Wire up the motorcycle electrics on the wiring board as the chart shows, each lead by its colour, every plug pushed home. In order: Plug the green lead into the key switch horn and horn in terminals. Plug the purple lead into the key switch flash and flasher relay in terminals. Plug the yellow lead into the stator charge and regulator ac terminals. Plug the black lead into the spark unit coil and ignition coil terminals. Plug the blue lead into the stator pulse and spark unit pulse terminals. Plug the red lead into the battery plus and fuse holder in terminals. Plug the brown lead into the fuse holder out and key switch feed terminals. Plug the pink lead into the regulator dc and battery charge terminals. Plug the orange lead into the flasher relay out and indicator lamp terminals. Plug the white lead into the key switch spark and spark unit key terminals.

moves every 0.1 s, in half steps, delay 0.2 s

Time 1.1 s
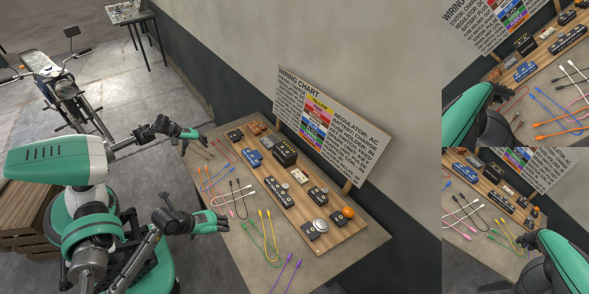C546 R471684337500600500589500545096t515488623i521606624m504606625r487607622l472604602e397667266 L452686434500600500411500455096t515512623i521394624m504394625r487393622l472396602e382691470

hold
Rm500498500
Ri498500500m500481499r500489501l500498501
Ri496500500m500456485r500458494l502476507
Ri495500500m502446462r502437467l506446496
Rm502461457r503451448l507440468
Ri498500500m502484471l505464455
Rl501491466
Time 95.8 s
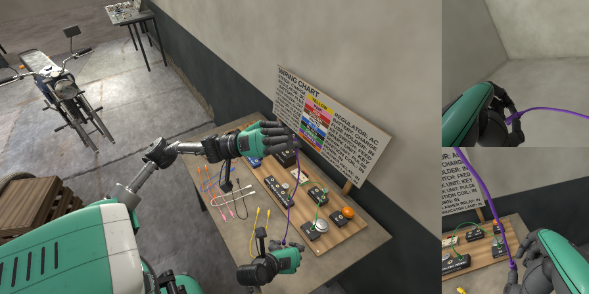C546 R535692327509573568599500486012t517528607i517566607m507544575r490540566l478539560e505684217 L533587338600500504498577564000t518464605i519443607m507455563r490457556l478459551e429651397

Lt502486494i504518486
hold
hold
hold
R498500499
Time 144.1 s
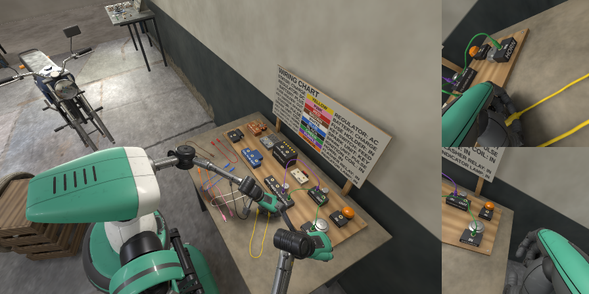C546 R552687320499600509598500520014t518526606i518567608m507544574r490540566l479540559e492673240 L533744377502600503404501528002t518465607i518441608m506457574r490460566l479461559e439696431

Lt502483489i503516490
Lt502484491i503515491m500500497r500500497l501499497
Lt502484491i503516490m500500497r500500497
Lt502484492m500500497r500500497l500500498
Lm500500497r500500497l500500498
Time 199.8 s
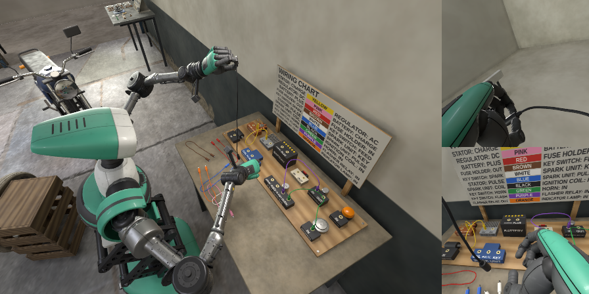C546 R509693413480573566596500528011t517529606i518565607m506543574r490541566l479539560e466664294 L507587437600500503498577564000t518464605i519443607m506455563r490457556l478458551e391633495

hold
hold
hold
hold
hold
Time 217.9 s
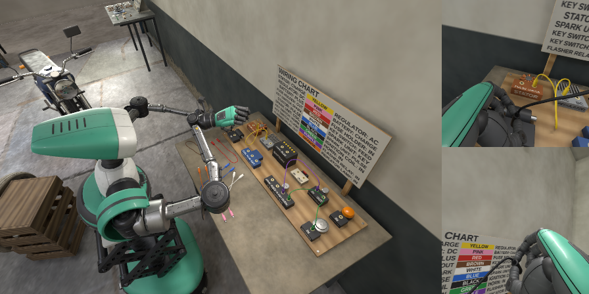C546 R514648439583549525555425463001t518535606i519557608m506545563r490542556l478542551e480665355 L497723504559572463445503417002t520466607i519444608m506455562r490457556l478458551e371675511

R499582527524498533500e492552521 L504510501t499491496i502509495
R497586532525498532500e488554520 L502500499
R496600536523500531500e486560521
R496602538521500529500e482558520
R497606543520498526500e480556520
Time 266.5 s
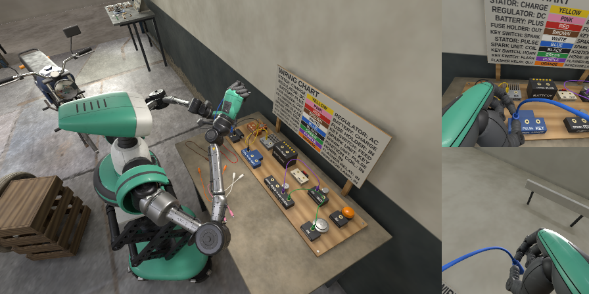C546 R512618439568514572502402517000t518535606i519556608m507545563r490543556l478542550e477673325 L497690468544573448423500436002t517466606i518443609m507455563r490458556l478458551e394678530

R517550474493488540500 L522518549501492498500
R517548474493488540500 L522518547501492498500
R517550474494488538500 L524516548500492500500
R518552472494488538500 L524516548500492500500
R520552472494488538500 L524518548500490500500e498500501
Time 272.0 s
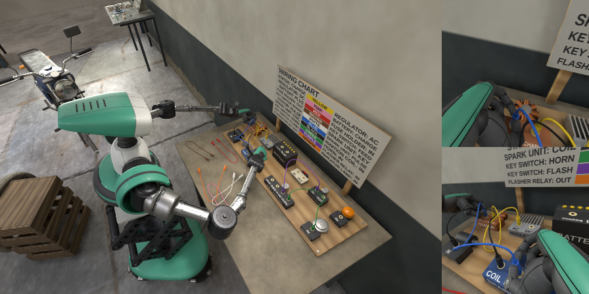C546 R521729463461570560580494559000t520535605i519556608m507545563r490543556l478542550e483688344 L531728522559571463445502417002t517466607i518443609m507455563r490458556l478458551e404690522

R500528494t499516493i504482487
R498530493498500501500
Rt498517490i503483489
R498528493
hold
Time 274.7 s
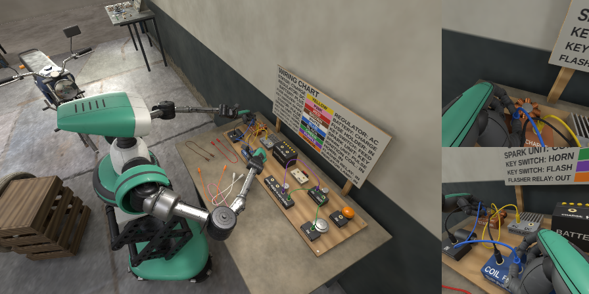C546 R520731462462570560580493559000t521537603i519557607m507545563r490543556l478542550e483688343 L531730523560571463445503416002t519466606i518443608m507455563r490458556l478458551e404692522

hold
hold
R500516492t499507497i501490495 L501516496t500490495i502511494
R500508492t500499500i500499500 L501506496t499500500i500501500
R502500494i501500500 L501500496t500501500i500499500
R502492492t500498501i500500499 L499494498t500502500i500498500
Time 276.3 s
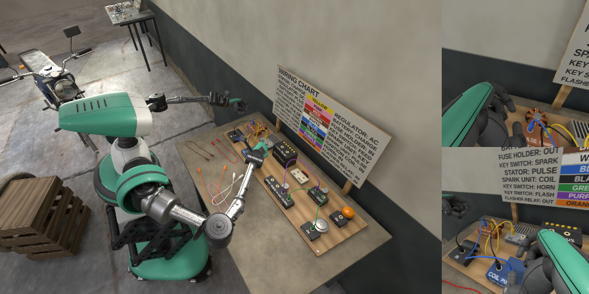C546 R520708449465574558582494557014t518527606i518567607m507543573r490541563l478539558e481678332 L518710526557574464442505419008t518470606i518437608m506457572r490460562l479461557e391684531

R515456405465520491500r500500502 L486480384532534527500r500500502l500500501
R520462402465522491500r500499501 L488484383534534528500m500500501r500500502l500500501
R520466402464522488500 L491484381534534528500l500500501e559468474
R520466402464522488500 L491486381534536526500e567462466
R522466404463522490500 L493488382534534526500e569462459
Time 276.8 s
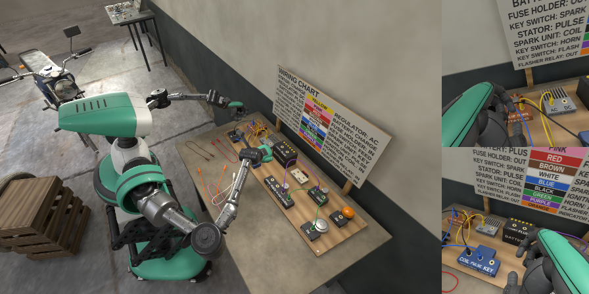C546 R524696426481589541591500542014t517526606i518567607m507543574r490541566l479539559e474669320 L512702500530592475421509439008t518470606i518437608m506457574r490460566l479461559e397676529

R523468409465522491500 L492490384533532525500e572464449
R522474419469518492500 L492492398527528524500e564468449
R518480434475514493500 L491492417524524519500
R513486452481512495500 L493496440517518513500
R509488467485508496500 L494496459512512509500
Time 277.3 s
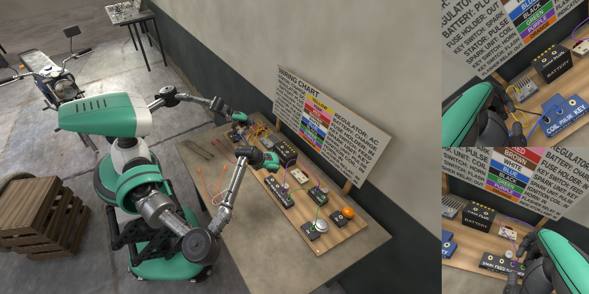C546 R530688401496599515597500524014t517526606i518567607m507543574r490540566l479539559e469664315 L509700471504600498406503467008t518470606i518437608m506457574r490460566l478461559e417666516

R503494482 L497500481505506505500
R502498494
hold
hold
hold
B500500501
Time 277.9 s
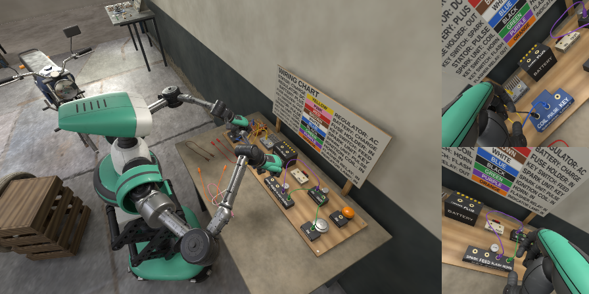C546 R532687396498600509598500521014t517526606i518567607m507543574r490540566l479539559e469664314 L508700466499600503404500473008t518470606i518437608m506457574r490460566l478461559e420664513

B497500509
B491500525
B484500543
B480500557
B477500566
B475500570
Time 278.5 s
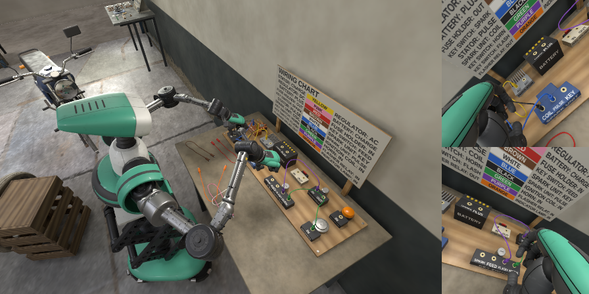C546 R530688404497600509596501527014t517526606i518567607m507543574r490540566l479539559e472664319 L502700473499600503406500467008t518470606i518437608m506457574r490460566l478461559e410664514

B475500568
B479500560
B484500547
B489500530
B495500513
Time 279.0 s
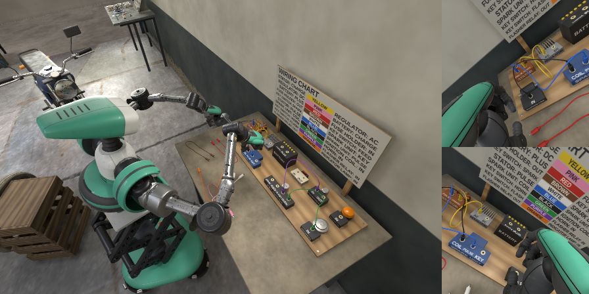C546 R515687433496600508588500548014t517526606i518567607m507543574r490540566l479539559e479664337 L473699493499600503416500446008t518470606i518437608m506457574r490460566l478461559e375664513

hold
hold
hold
hold
hold
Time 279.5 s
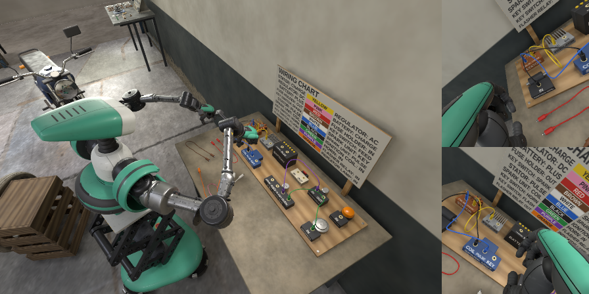C546 R512687439495600508585500553014t517526606i518567607m507543574r490540566l479539559e481664341 L466700497498600503419500442008t518470606i518437608m506457574r490460566l478461559e367665511

hold
hold
L500516500
L500536500
L500560500
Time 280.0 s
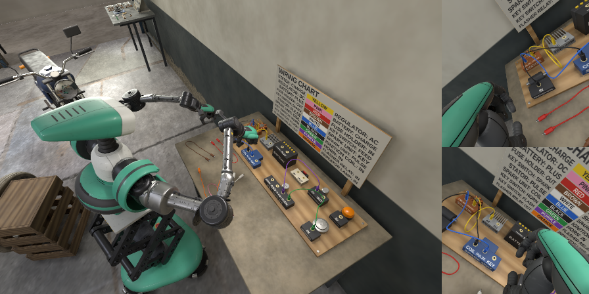C546 R512687439495600508585500553014t517526606i518567607m507543574r490540566l479539559e481664341 L466700497498600503419500442008t518470606i518437608m506457574r490460566l478461559e367665511

L500576500
L499588498
L498588493e498534499
L498578493e501528498
L499564496502498501500e501524496
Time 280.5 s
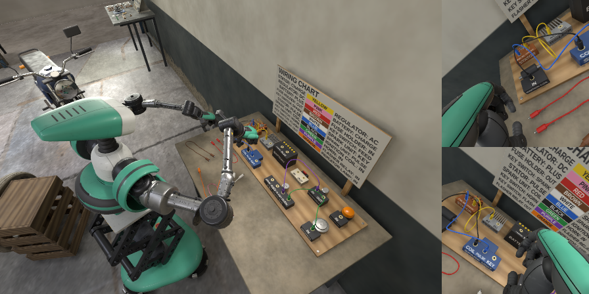C546 R512687439495600508585500553014t517526606i518567607m507543574r490540566l479539559e481664341 L466715497498600503419500442008t518470606i518437608m506457574r490460566l478461559e366672512

L500548500e503520497
L502536501500500500500
hold
L500506500
hold
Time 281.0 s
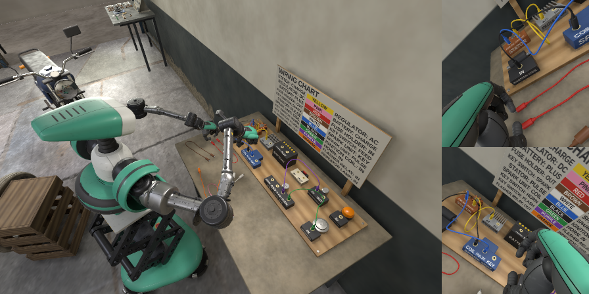C546 R512687439495600508585500553014t517526606i518567607m507543574r490540566l479539559e481664341 L466730496498600503419500441008t518470606i518437608m506457574r490460566l478461559e367678511

hold
hold
L500516500
L498534499
L499544498
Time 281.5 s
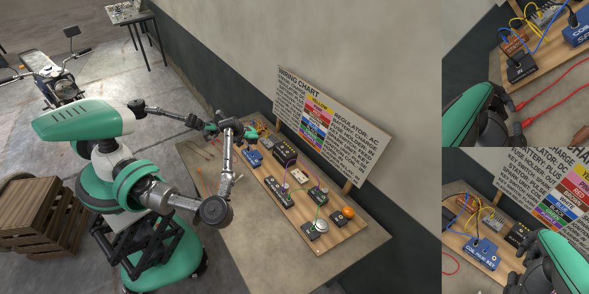C546 R512687439495600508585500553014t517526606i518567607m507543574r490540566l479539559e481664341 L466731496498600503419500441008t518470606i518437608m506457574r490460566l478461559e367678511

L500540500
L500532500
L498524499
L495514497
L493508496
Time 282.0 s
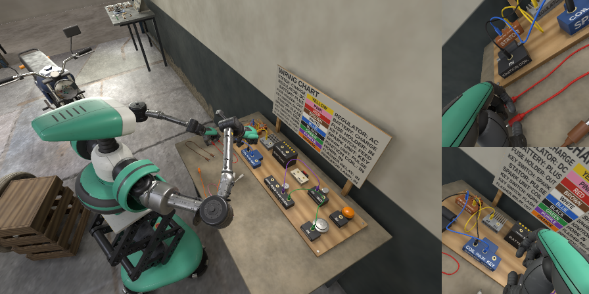C546 R512687439495600508585500553014t517526606i518567607m507543574r490540566l479539559e481664341 L466741496498600503419500441008t518470606i518437608m506457574r490460566l478461559e367683510

L493504496
L493506496
L497508497
L498508499
L500506500
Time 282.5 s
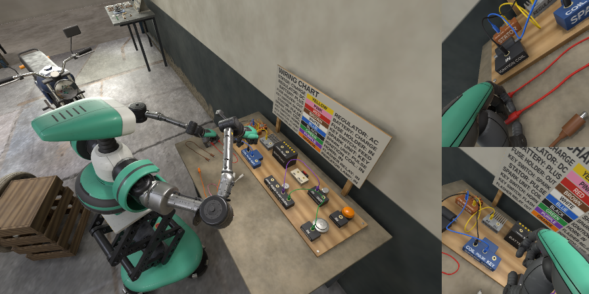C546 R512687439495600508585500553014t517526606i518567607m507543574r490540566l479539559e481664341 L465743495498600503419500441008t518470606i518437608m506457574r490460566l478461559e366684510

hold
hold
hold
Lt500498500i500502500
Lt499495500i500505500
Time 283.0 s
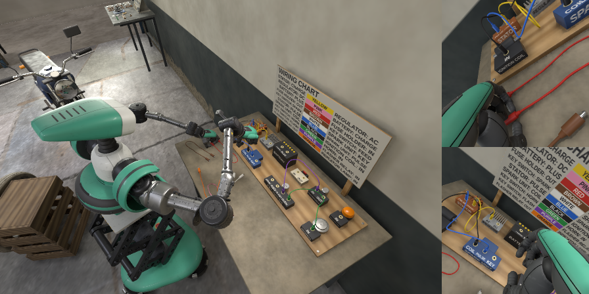C546 R512687439495600508585500553014t517526606i518567607m507543574r490540566l479539559e481664341 L465744495498600503419500441008t518470606i518437607m506457574r490460566l478461559e366685510

hold
L498502499i501504501
Lt500501500i500500501
Lt501496497i501506497m500500499r500500499l501499499
Lt502489493i502512492m500500497r500500497l501499498
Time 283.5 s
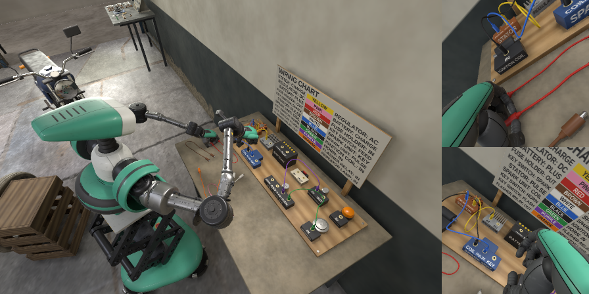C546 R512687439495600508585500553014t517526606i518567607m507543574r490540566l479539559e481664341 L465744495498600503419501441002t517466606i519441608m506457574r490460566l478461559e366685510

Lt502484491i503516490l501500497
Lt502485492m500500497r500500497l500500497
Lt502484492i503516491m500500497r500500497
Lm500500497r500500497l500499498
Lm500500497r500500497l501499498
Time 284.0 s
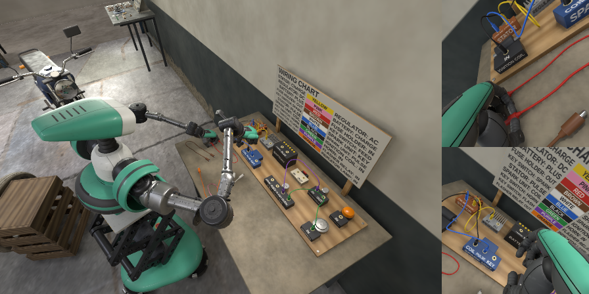C546 R512687439495600508585500553014t517526606i518567607m507543574r490540566l479539559e481664341 L465744495498600503419500441000t518463604i519443606m506457570r490460562l479461555e366685510

Lm500500497l501499498
Lm500500497r500499497l500499498
hold
Li503516490m500499498l500499498
Lr499499499l500499499
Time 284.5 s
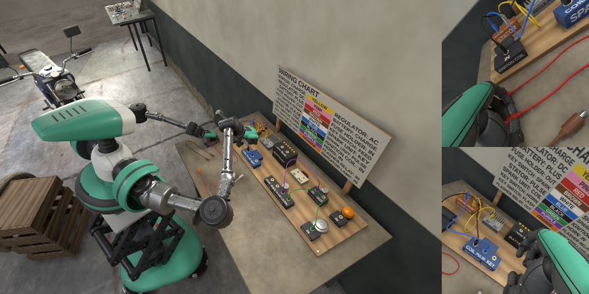C546 R512687439495600508585500553014t517526606i518567607m507543574r490540566l479539559e481664341 L465744495498600503419500441000t517463604i519443607m506457565r490459558l479459552e366685510

L500504500
Lt503485492m500499499r500499499
Rt500501500i500499500 L500498500
Rt500505499i500496499m500500498r500500499l500500499 L500488500
Rt500502500i500499500m499500500r500500501l500501500 L500472500502500501500
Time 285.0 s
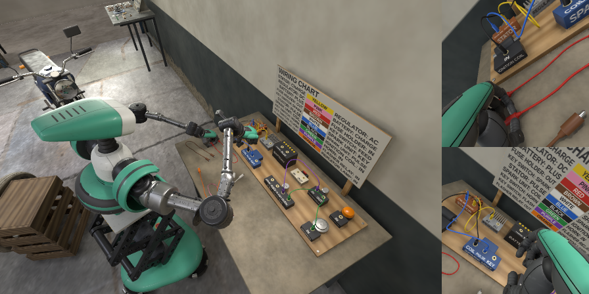C546 R512687439495600508585500553014t517526606i518567607m507543574r490540566l479539559e481664341 L465744495498600503419500441000t518463605i519443607m506455563r490458556l478458551e366685510

Rt500505498i500496498m500500498r500500499l500500499 L499456502503502497500
Rt500499501i500501501m500500501r500500501l500500501 L498444501508506492500
L496438501516510486500
L496434499525516478500e472472517
Rt500499500 L494430500530518473500e464472519
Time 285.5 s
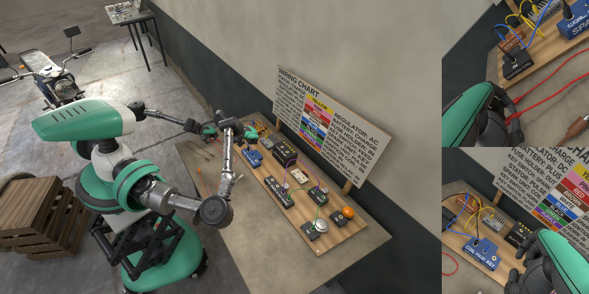C546 R512687439495600508585500553010t517529606i518565608m506543574r490540566l479539560e481664341 L464733495503600509417508445000t518463605i519443607m506455563r490458556l478458551e363681512

L491424502533520472500e460476518
L491420504533522470500e454480519
L490418506536524468500e452482518
L492416506536524466500e450484516
L495416505536524466500e451488514
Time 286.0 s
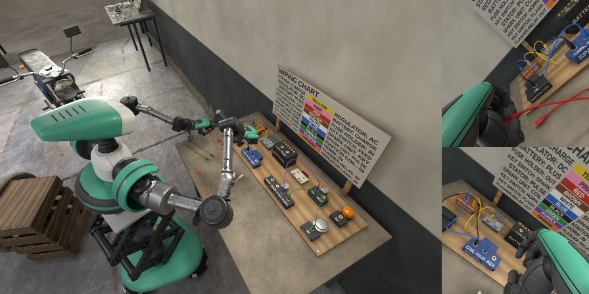C546 R512687439495600508585500553011t517528606i518566608m506543574r490540566l479539560e481664341 L464713497532589533415542467000t518463605i519443607m506455563r490458556l478458551e353675517

L494414507536524466500e449490511
L492416506536524466500e450494509
L493412504536524466500e450494507
L492412506536524466500e451498505
L494408509536524466500i504516488r499499499e453500504
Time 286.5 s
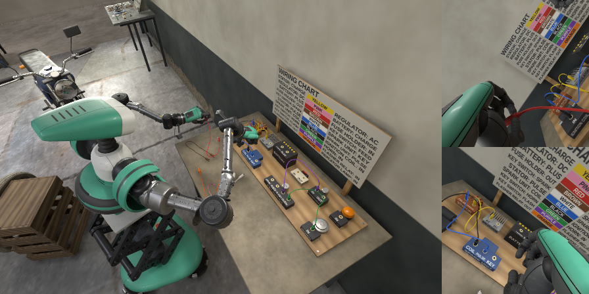C546 R512687439495600508585500553011t517528606i518566608m506543574r490540566l479539560e481664341 L463693499560565547427568499000t518463605i519443607m506455563r490458556l478458551e343672519

L495408511536524466500e458504501
L495402509537524464500e463506500
L495400509534524466500e471506498
L497398510531522471500e482506499
L497392510525518476500e492500500
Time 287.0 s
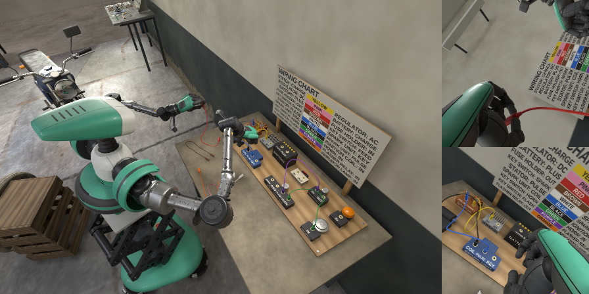C546 R512687439495600508585500553011t517528606i518566608m506543574r490540566l479539560e481664341 L462665501585524546456581539000t518463605i519443607m506455563r489457556l478458551e331672520

L496390507522514479500e500492500
L497388503517510484500e506480502
L500384500512508487500e512468501
R492500506503500503500 L501384498506506491500e515452500
R478502519509498506500 L501382498e516436496
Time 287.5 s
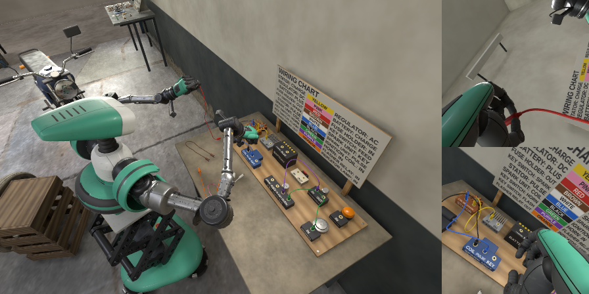C546 R512687439495600508585500553011t517528606i518566608m506543574r490540566l479539560e481664341 L462639502592504539473578557000t518463605i519443607m506455563r489457556l478458551e330670520

R461506535518498511500 L499382498e510426492
R447506550525496515500 L497382497e508418488
R434508559530496520500 L496386499e505420483
R428508568534496521500 L496394501t502485493i504517488e501424480
R427508569535496524500 L496410501e501436480
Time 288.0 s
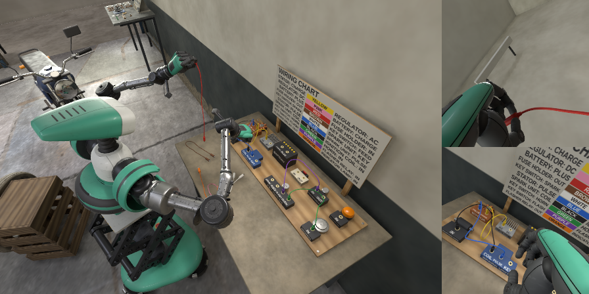C546 R503688448486597520584501554011t517528606i518566608m506543574r490540566l479539560e481665342 L462610501593500537476577559000t518463605i519443607m506455563r489457556l478458551e333654518

R427508571535494524500 L498424501e503446480
R429508570535494522500 L498440501
R432512569535496522500 L498458501
R439514564530496519500 L498474501
R449516559519498513500 L499488502501500498500
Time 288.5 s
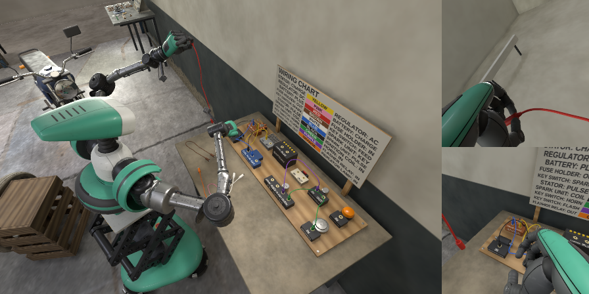C546 R482690468465580548581500558011t517528606i518566608m506543574r490540566l479539560e483668346 L462589502593500537476577559000t518463605i519443607m506455563r489457556l478458551e334638513

R460514547511498507500
R472512534
R484506521
hold
hold
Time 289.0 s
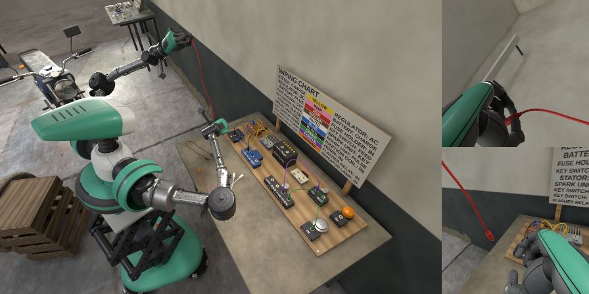C546 R473693479459573555580500560011t517528606i518566608m506543574r490540566l479539560e484671353 L462588502593500537477577559000t518463605i519443607m506455563r489457556l478458551e334637513

hold
hold
hold
hold
hold
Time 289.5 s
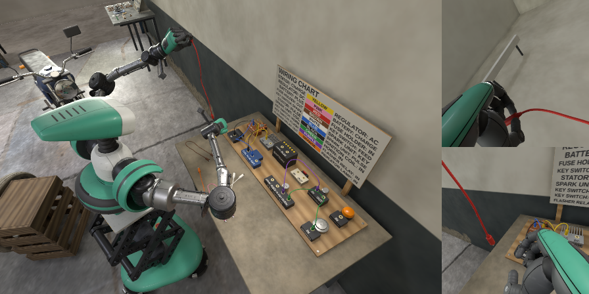C546 R472693479459573555580500559011t517528606i518566608m506543574r490540566l479539560e485671354 L462588502593499537477577559000t518463605i519443607m506455563r489457556l478458551e334637513

hold
hold
hold
hold
hold
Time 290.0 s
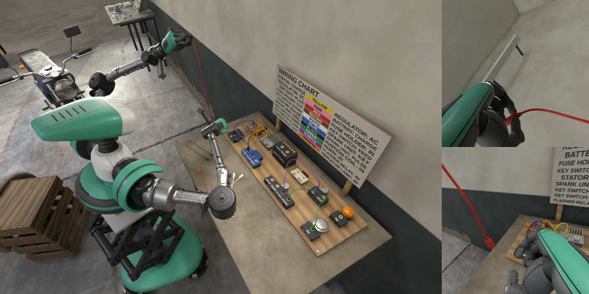C546 R472693479459573555580500559011t517528606i518566608m506543574r490540566l479539560e485671354 L462588502593499537477577559000t518463605i519443607m506455563r489457556l478458551e334637513

hold
hold
hold
hold
hold
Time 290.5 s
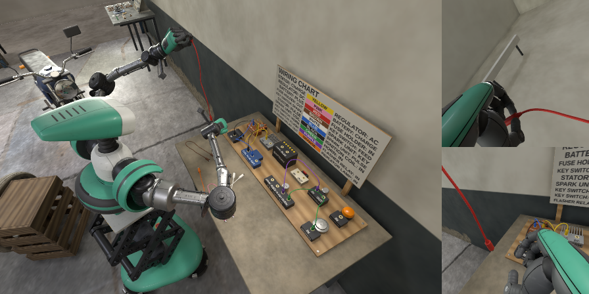C546 R472693479459573555580500559011t517528606i518566608m506543574r490540566l479539560e485671354 L462588502593499537477577559000t518463605i519443607m506455563r489457556l478458551e334637513

Lt502486494i504517487
hold
hold
hold
hold
